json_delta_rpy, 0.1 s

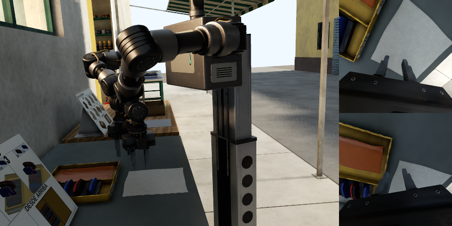R 409 -23 88, 4 8 -100, -99 -11 -5, 36. L 393 138 85, -2 -6 -100, -100 3 2, 36. Base. Camera 710 1138 480, -40 -90 -20, -91 42 -6

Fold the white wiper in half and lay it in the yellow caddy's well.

{"right": {"position": {"x": -14.5, "y": 8.0, "z": -0.3}, "rotation": {"roll": -0.4, "pitch": 0.4, "yaw": -3.9}}, "left": {"position": {"x": -4.5, "y": 11.9, "z": -0.6}, "rotation": {"roll": 0.5, "pitch": -0.5, "yaw": -4.0}}}
